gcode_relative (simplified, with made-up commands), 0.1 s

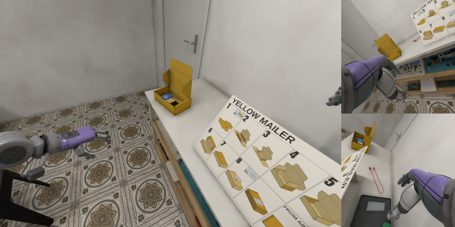R 463 -450 1084, 5 -9 -99, 100 8 4, 85, tips 15 -3 125, 21 97 125, 4 97 126, -12 98 121. L 429 293 890, 21 -15 -97, -79 55 -26, 56, tips 15 -12 125, 21 -82 125, 4 -83 126, -13 -82 122. Base. Camera 173 6 1312, 74 6 -66, 8 -100 0

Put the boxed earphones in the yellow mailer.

T1 G91 G1 X-1.9 Y-17.1 Z-11.3 A-0.3 B0.2 C1.1 S85.6
T2 G91 G1 X0.0 Y0.0 Z0.0 A0.0 B0.0 C0.0 S55.9
